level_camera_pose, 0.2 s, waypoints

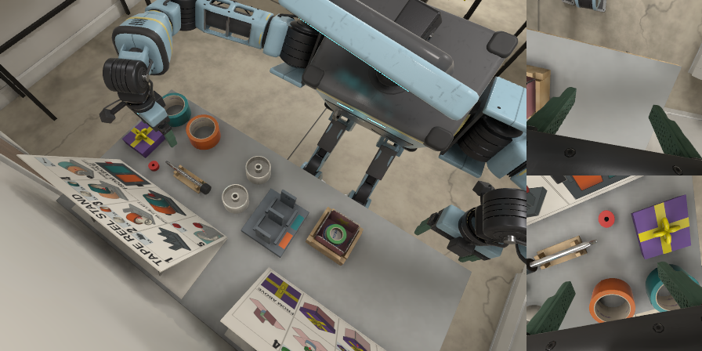R -289 711 463, 1 100 0, -74 0 67, 106. L 395 692 150, 0 100 0, 82 0 -58, 94. Base. Camera 1644, -1 91 42, 100 1 0
R428678366501600500426500567106 L599673287500600500582500442094 B500500500

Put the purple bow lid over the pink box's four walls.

R416680372500600500422500563106
